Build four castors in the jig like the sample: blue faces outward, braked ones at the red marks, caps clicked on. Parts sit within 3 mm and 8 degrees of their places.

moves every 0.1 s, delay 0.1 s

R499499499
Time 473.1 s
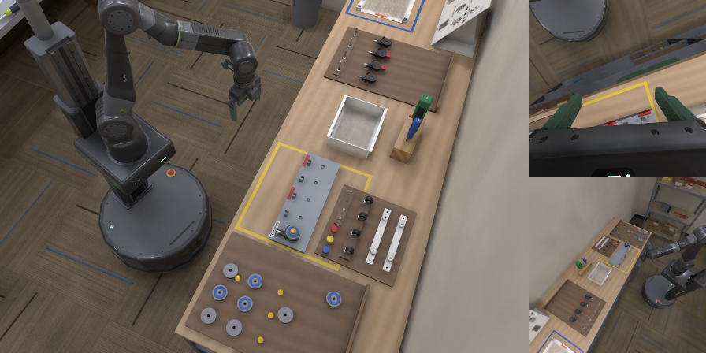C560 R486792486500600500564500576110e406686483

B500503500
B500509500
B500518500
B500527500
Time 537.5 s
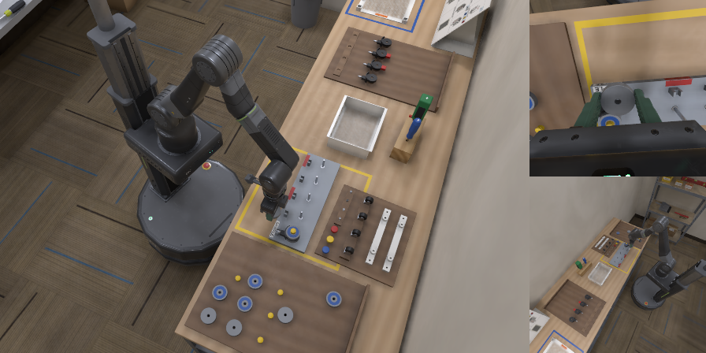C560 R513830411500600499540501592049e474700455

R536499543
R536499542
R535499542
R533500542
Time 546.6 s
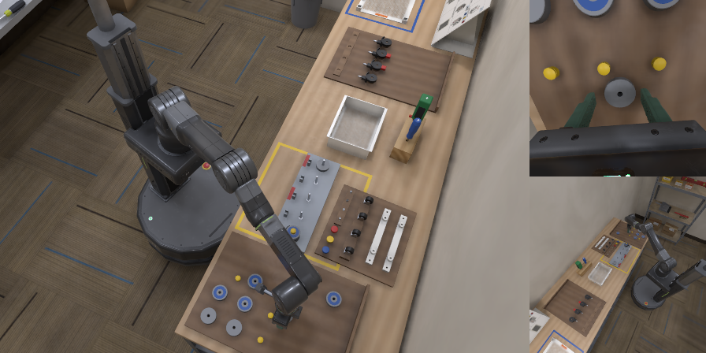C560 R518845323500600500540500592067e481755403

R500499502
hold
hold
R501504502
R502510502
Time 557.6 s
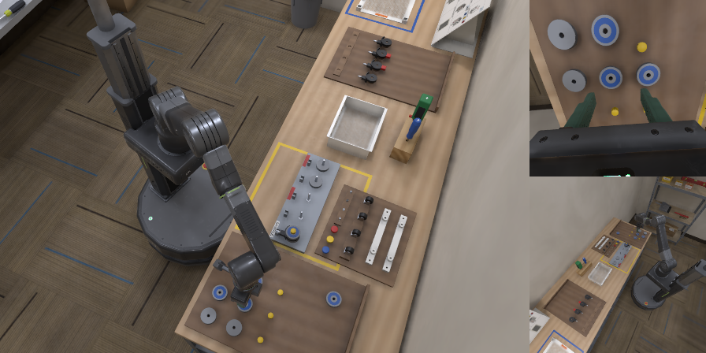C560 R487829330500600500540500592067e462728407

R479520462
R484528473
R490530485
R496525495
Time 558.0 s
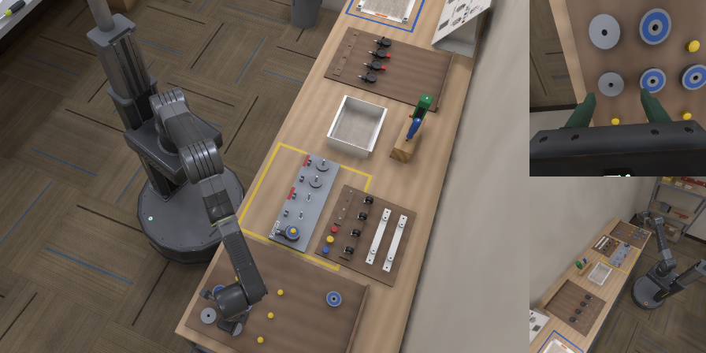C560 R479839315500600500540500592067e460742397

R498515499
R499507501
hold
hold
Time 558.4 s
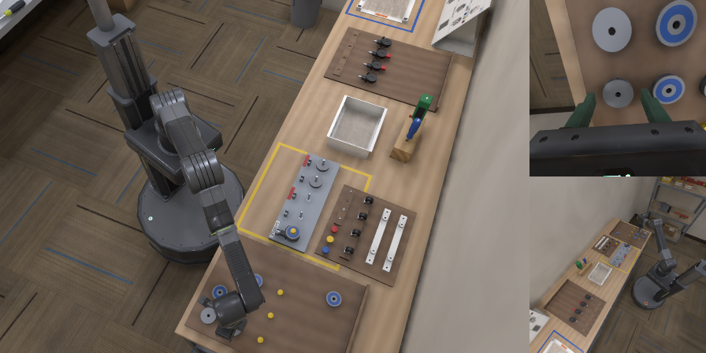C560 R478846314500600500540500592067e460745395

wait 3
R501498502
R501498503
hold
hold
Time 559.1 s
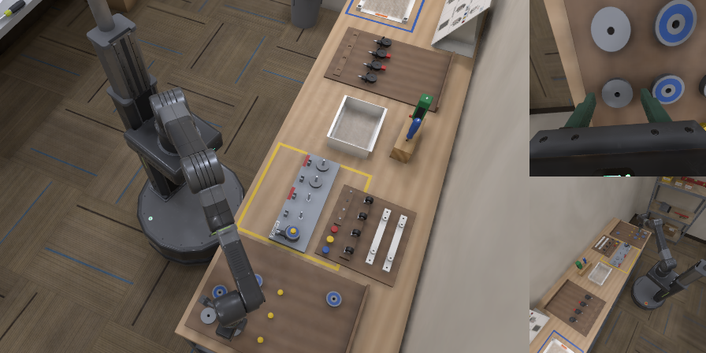C560 R478845315500600500540500592067e460744396

R500499501
R500500501
R500504500
R499509500
R499511501
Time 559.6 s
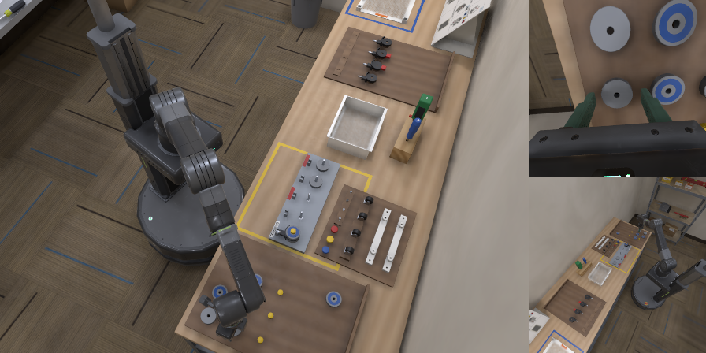C560 R479847315500600500540500592067e461746395

R499509501
R500504501
hold
hold
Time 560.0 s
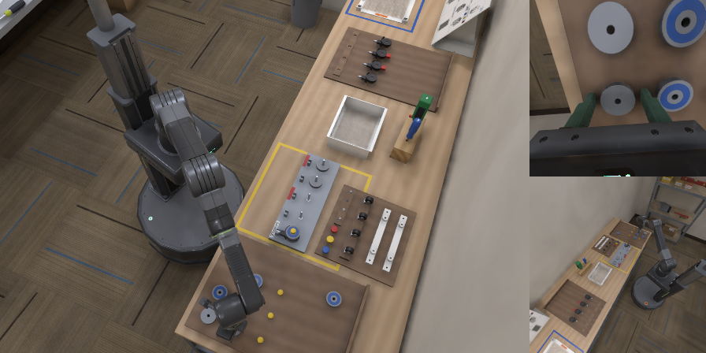C560 R478850315500600500540500592067e461747394

R500499501500500500469
hold
hold
hold
hold
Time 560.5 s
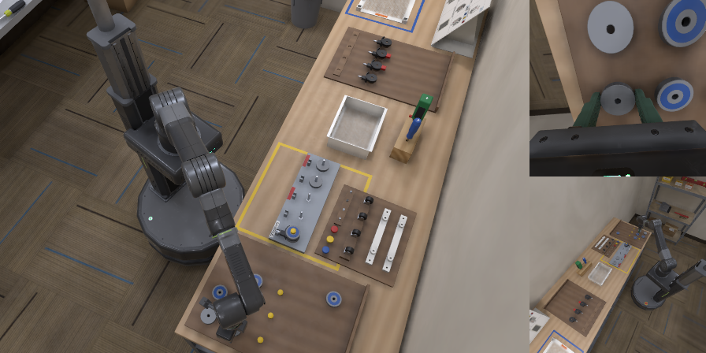C560 R478850314500600500540500592049e461747394

hold
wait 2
R500491502
R500482503
R502469505
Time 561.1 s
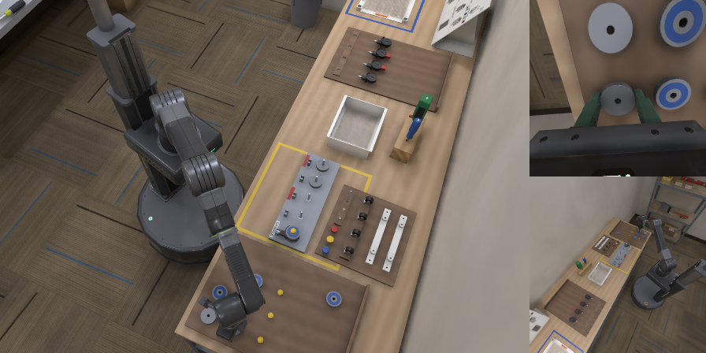C560 R478847315500600500540500592049e460745395

R505460509
R512460521
R519467533
R524479542
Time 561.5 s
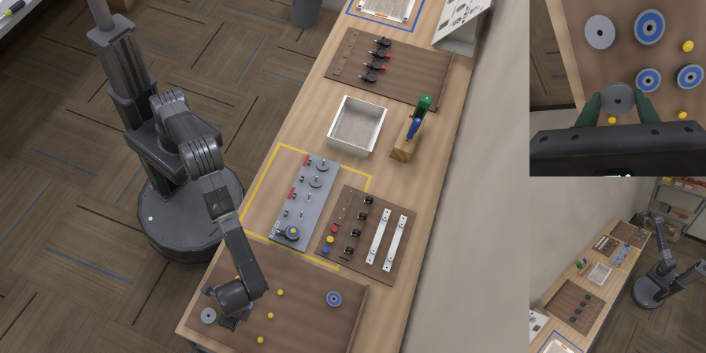C560 R483831323500600500540500592049e461731404

R525490547
R527497550
R528499550
R528498550
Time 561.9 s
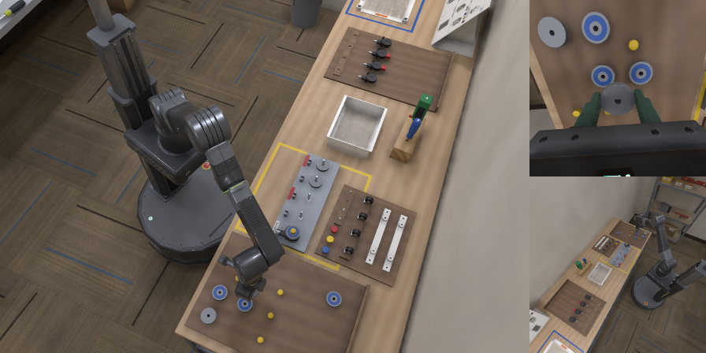C560 R495829344500600500540501592049e466719417

R527497551
R527497550
R527499549
R527500550
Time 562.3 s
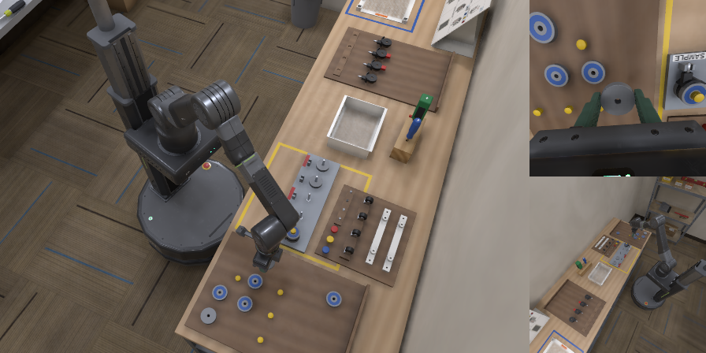C560 R507829366500600500540501592049e472712429

R526499551
R526498550
R526499547
R527500546
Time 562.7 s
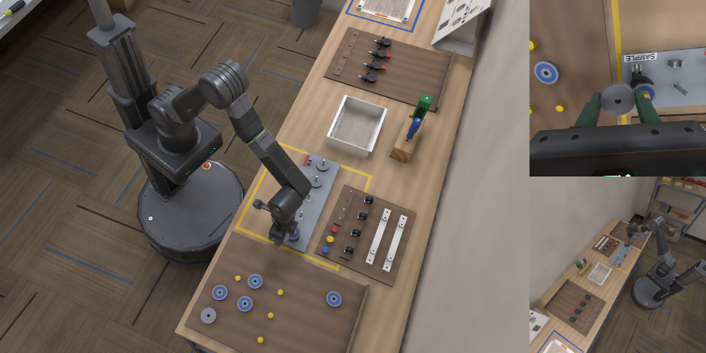C560 R519828388500600499540501592049e476707442

R528500546
R528498547
R527497549
R527500549
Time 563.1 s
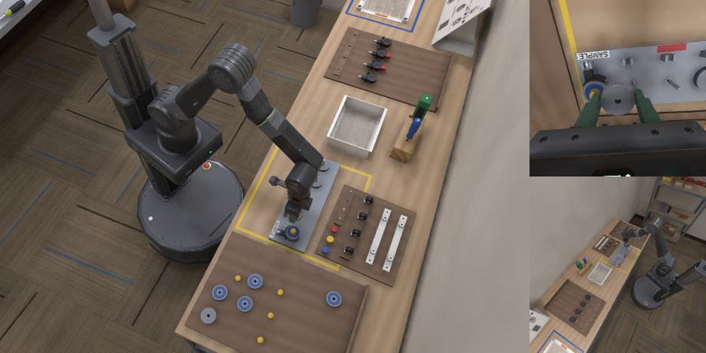C560 R531828408499600499540501592049e481705453

R527504547
R523511539
R516516530
R508515516
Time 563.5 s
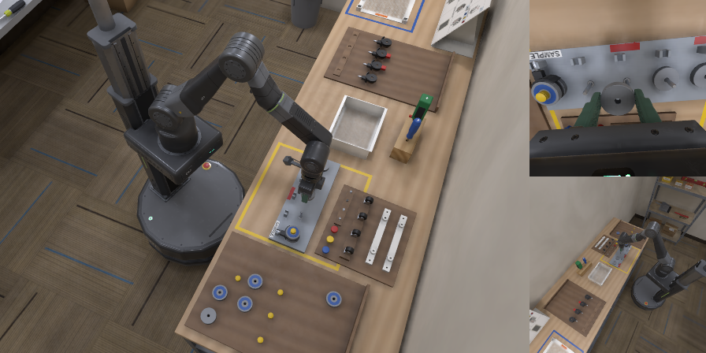C560 R541833426499600500540501592049e488707462

R502512505
hold
R499501500
hold
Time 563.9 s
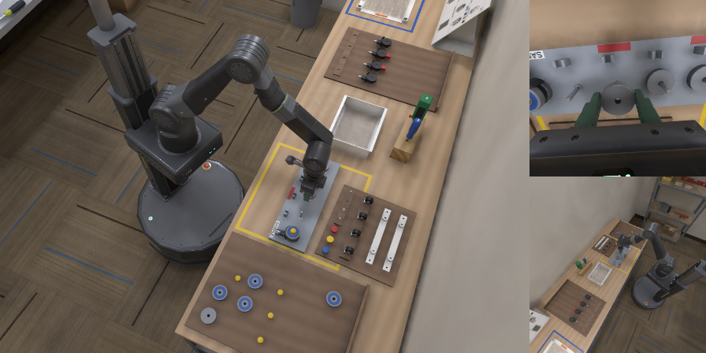C560 R542836427500600500540500592049e490709462

hold
hold
hold
R498500499
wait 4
R499500500
R499501501
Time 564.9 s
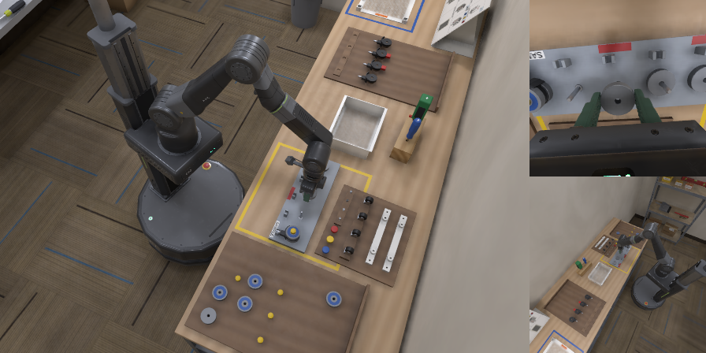C560 R542836427500600500540500592049e490709462

R499501501
R499502500
R499502500
R500502501
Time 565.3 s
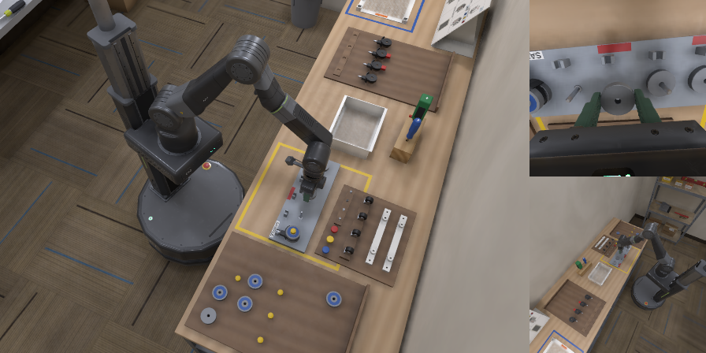C560 R542838427500600500540500592049e490710462

R500502501
hold
R499500500
hold
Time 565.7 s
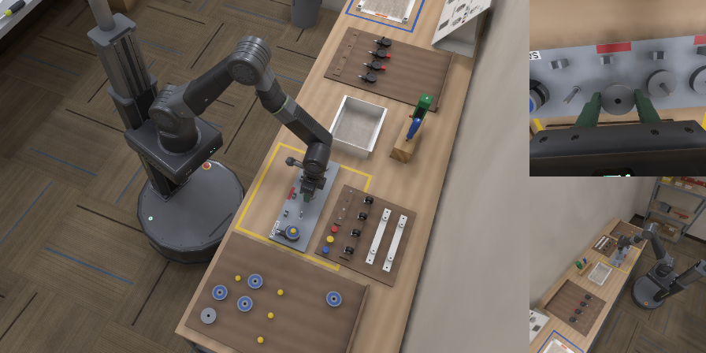C560 R542839427500600500540500592049e491710462

hold
R498504500
R498511500
R499517500
R499520500
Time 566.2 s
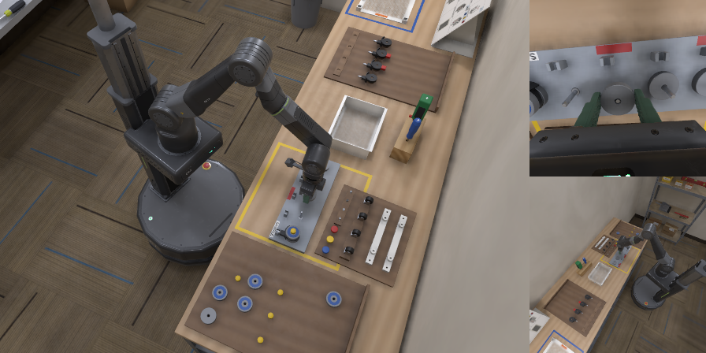C560 R542842427500600500540500592049e493713461

R499517500
R499511500
R498505500
R498501500500500500514
